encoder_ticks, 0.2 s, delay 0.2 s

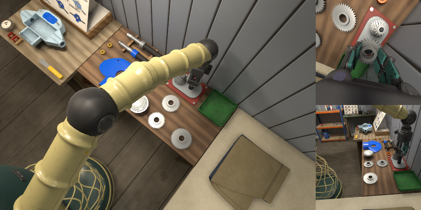R joints 118 -5 -16 58 19 -63 63, 979 -261 145, 0 0 -100, 97 26 0, 44. Torso joints 605. Camera 539 -383 1030, 24 19 -95, 63 -78 0
3393,1986,1867,2708,2261,1333,2769,44,605

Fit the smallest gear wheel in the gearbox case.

3386,1987,1869,2713,2262,1348,2766,34,605
